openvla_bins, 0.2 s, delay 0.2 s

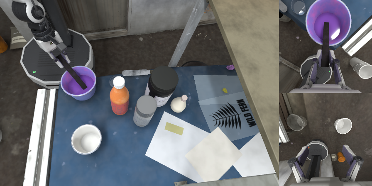R -788 -2 405, -9 41 91, -99 6 -13, 96. L -315 -129 689, 10 56 82, -67 65 -36, 21. Camera 718, 9 -41 -91

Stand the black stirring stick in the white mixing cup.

129 128 128 128 128 128 255 138 128 110 146 111 138 1
